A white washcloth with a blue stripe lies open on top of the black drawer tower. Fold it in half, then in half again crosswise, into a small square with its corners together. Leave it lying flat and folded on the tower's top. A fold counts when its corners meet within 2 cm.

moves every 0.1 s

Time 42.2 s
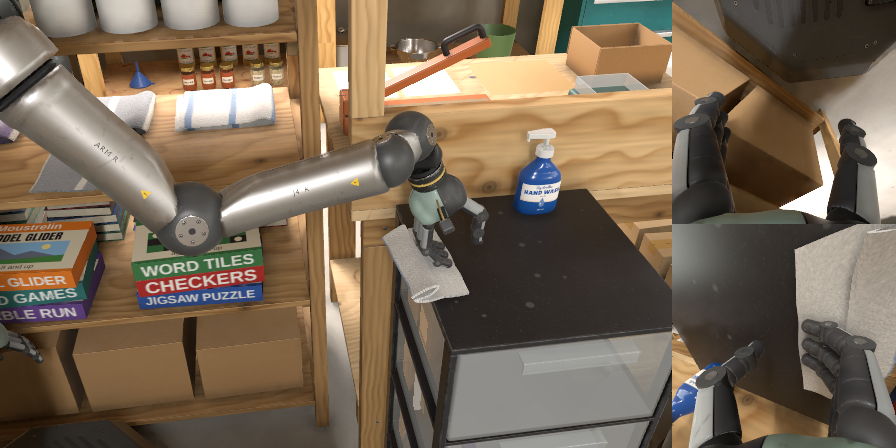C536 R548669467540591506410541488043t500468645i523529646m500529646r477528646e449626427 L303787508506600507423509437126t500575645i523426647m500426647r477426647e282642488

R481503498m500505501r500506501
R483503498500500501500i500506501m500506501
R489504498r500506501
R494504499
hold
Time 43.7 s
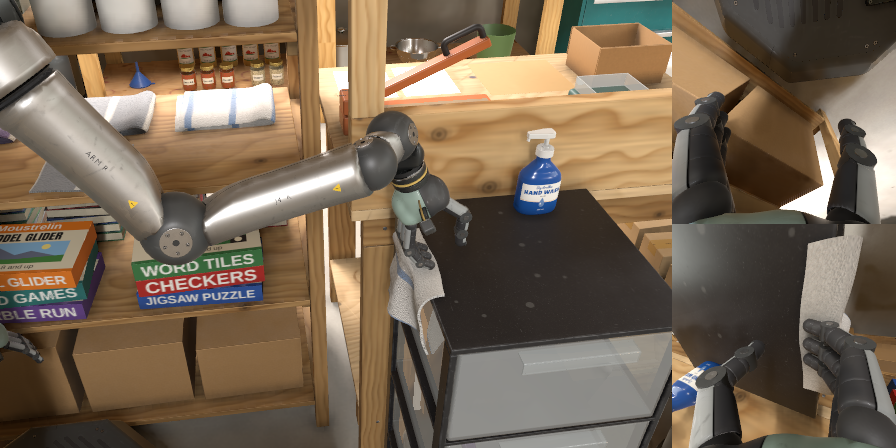C536 R542668466540591505409540488044t500468645i523530647m500530647r477530647e444630427 L303787508506600507423509436126t500575645i523426647m500426647r477426647e282642488

Rm500505500
Ri500505500
hold
Rr500504501
hold
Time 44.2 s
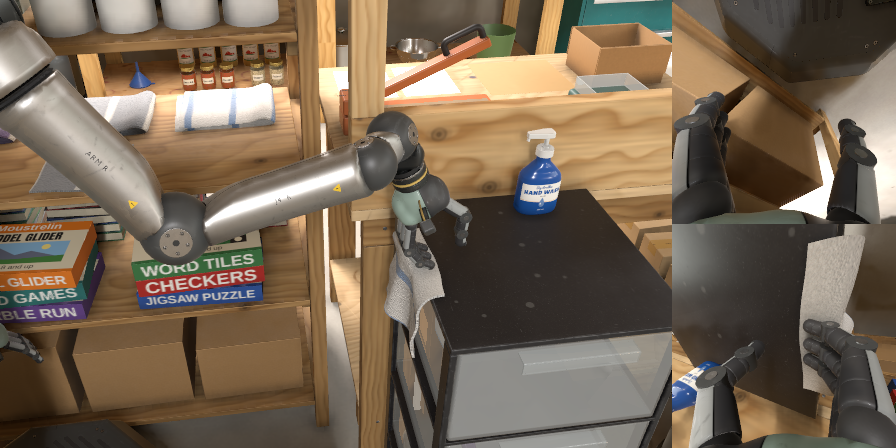C536 R542668467540591505409540488044t500468645i523530646m500530646r477530647e444630427 L303787508506600507423509437126t500575645i523426647m500426647r477426647e282642488

hold
hold
hold
Ri500505501
hold
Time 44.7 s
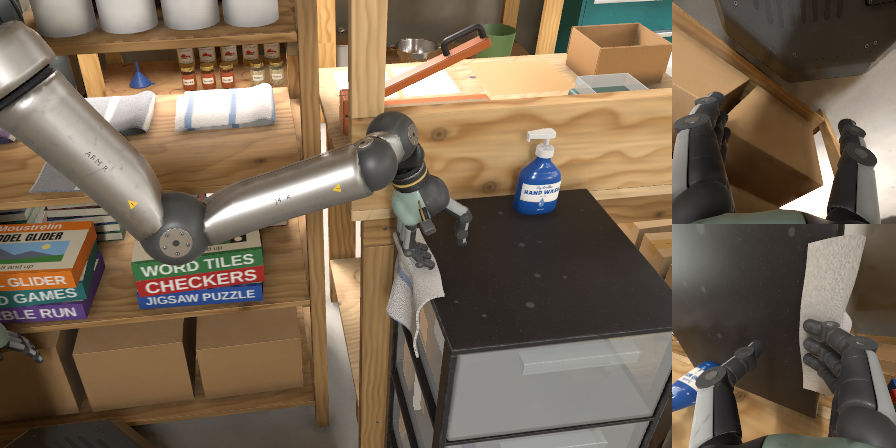C536 R542668467540591505409540488044t500468645i523530646m500530646r477530647e444630427 L303787508506600507423509436126t500575645i523426647m500426647r477426647e282642488

hold
hold
Rm500504501
hold
hold
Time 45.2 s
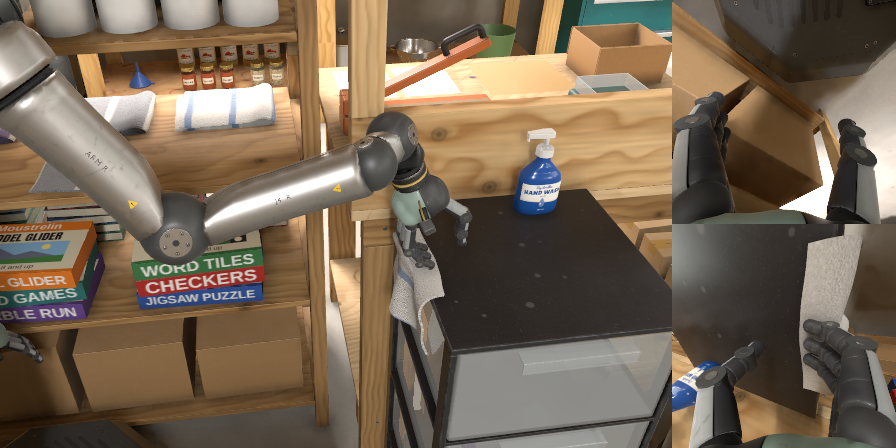C536 R542668467540592505409540488044t500468645i523530646m500530646r477530647e444630427 L303787508506600507423509436126t500575645i523426647m500426647r477426647e282642488

hold
hold
Rr500504501
hold
Ri500505502r500503501
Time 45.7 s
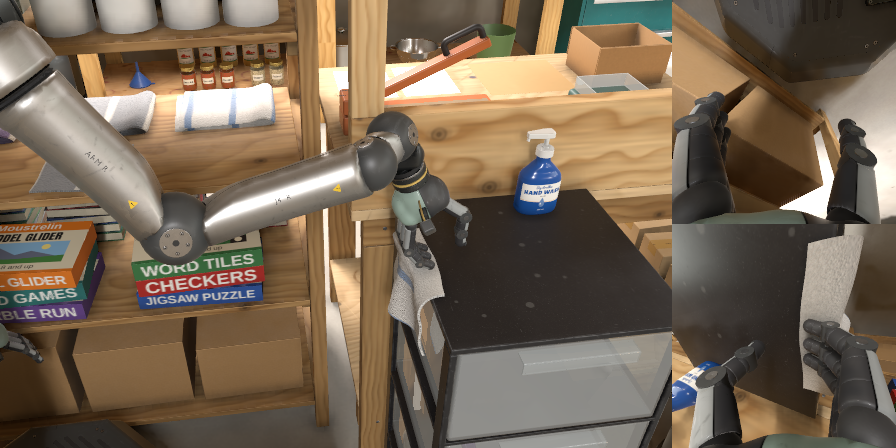C536 R542668467540592505409540488044t500468645i523530646m500530646r477530647e444630427 L303787508506600507423509436126t500575645i523426647m500426647r477426647e282642488

Rm500504502
hold
R498504500i500505501
hold
hold
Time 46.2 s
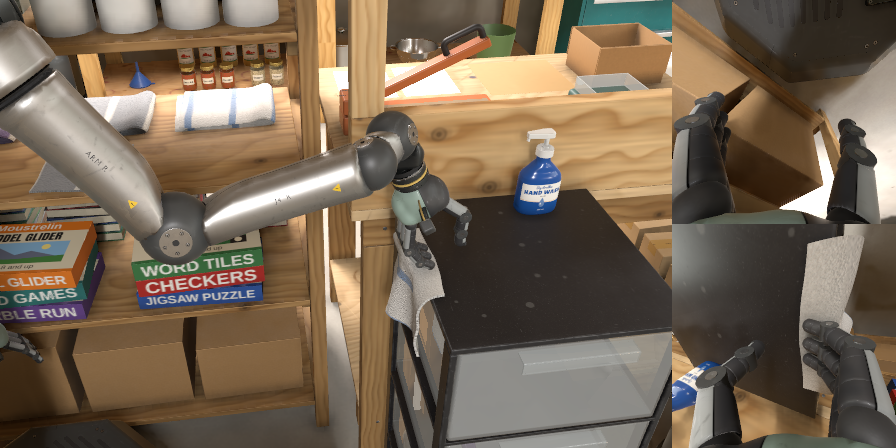C536 R542668467540592505409540488044t500468645i523530647m500530647r477530647e444630427 L303787508506600507423509436126t500575645i523426647m500426647r477426647e282642488

hold
hold
Rm500505500
hold
Ri500505500
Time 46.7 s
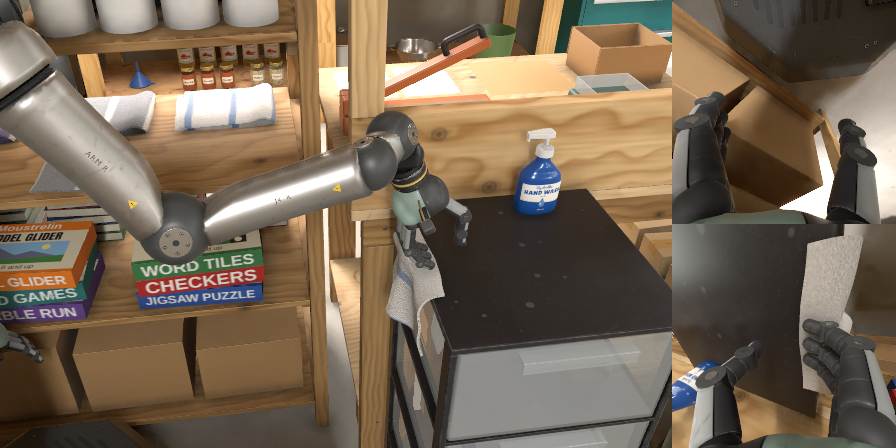C536 R542668467540592505409540488044t500468645i523530647m500530647r477530647e444630427 L303787508506600507423509436126t500575645i523426647m500426647r477426647e282642488

hold
hold
hold
R501504500i500505501
R505503501
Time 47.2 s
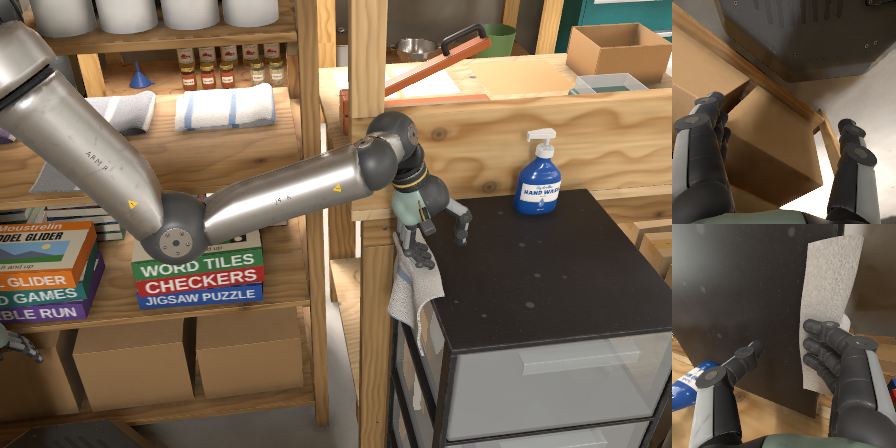C536 R542668467540592505409540488044t500468645i523530646m500530647r477530647e444629427 L303787508506600507423509436126t500575645i523426647m500426647r477426647e282642488

R509503501
R512503501
R515503501500500499500m500502501r500502500
R516503502i500501501m500501501
R517503502r500501500
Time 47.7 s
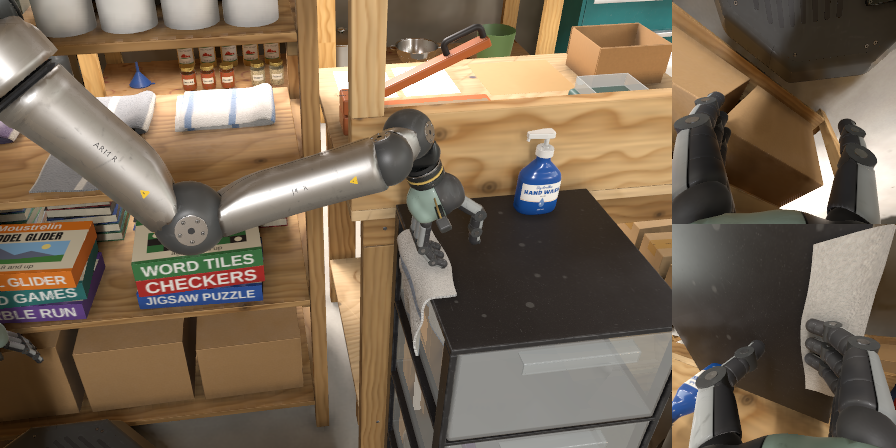C536 R549668467540592505409540488047t500468645i523533647m500533647r477532647e450625427 L303787508506600507423509436126t500575645i523426647m500426647r477426647e282642488

R518503502i500500501m500500501
R520503501m500499500r500499500
R521502502i500499500
R521502502
R521502502r500499500
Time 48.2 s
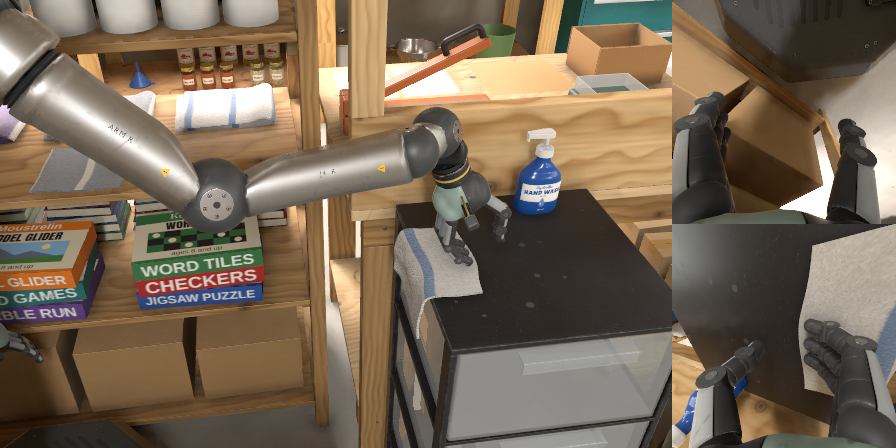C536 R560668469540592505409540488045t500468645i523531647m500531647r477531647e459616429 L303787508506600507423509436126t500575645i523426647m500426647r477426647e282642488

R519502502
R518502501
R517502501
R516501501i500501500
R514502502i500501500
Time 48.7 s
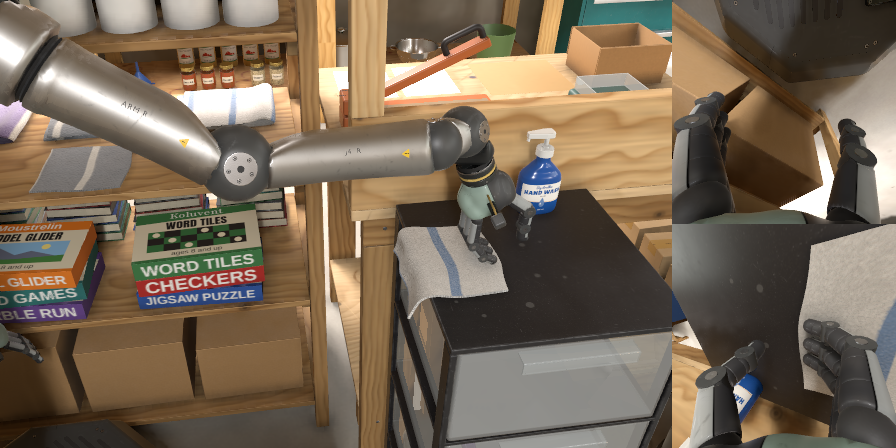C536 R570668470540592505409540488044t500468645i523530647m500530647r477530646e466607433 L303787508506600507423509436126t500575645i523426647m500426647r477426647e282642488

R513502502i500500501r500500501
R509502501i500500501m500501500
R504502500
R501502499i500501500
hold
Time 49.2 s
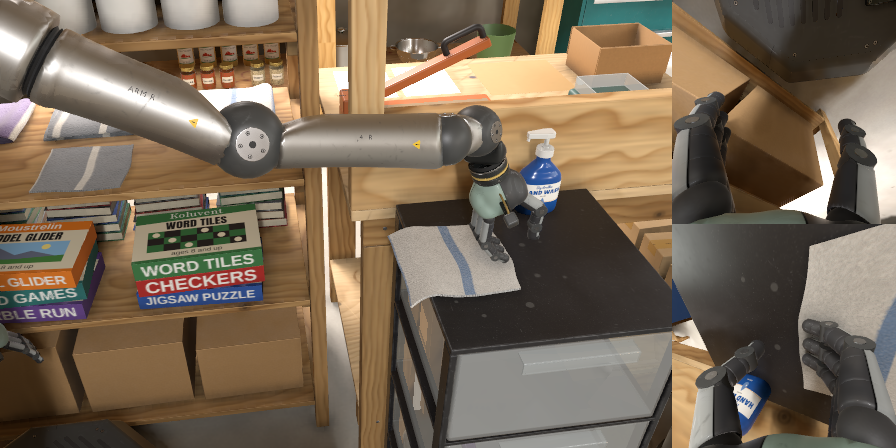C536 R574668471540592505409540488044t500468645i523529647m500530646r477529647e469601436 L303787508506600507423509437126t500575645i523426647m500426647r477426647e282642488

hold
Rr500502500
hold
hold
Ri500502500
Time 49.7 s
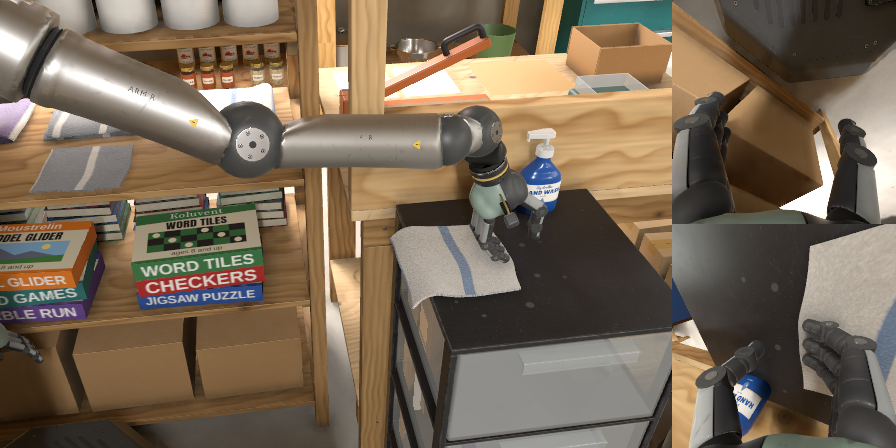C536 R574668471540591505409540488044t500468645i523529646m500530646r477529646e469601436 L303787508506600507423509436126t500575645i523426647m500426647r477426647e282642488

Rr500502500
Rm500502501
hold
Rr500503501
Ri500502501
R498498499500500497500
R493489498501500491500
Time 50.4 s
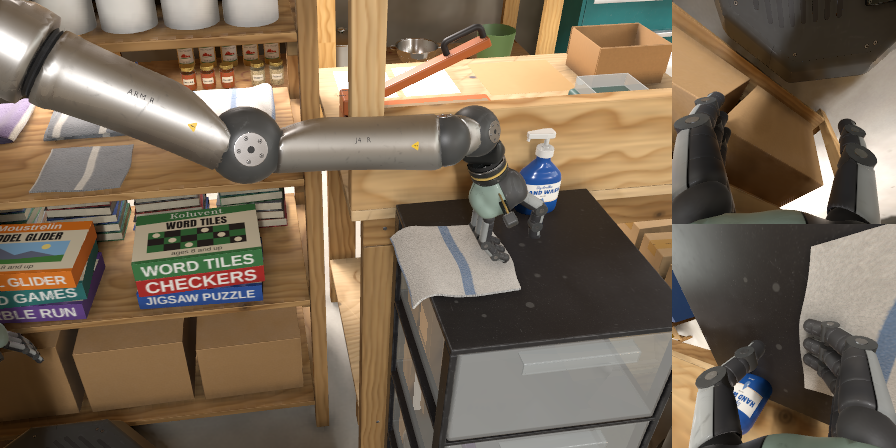C536 R574668471541591505410542488044t500468645i523530647m500530647r477530647e469602435 L303787508506600507423509436126t500575645i523426647m500426647r477426647e282642488

R485483498502499486500
R473484497502498485500i500499500m500499500r500499500
R464488497502498485500
R459493497502499487500
R457495497502499489500
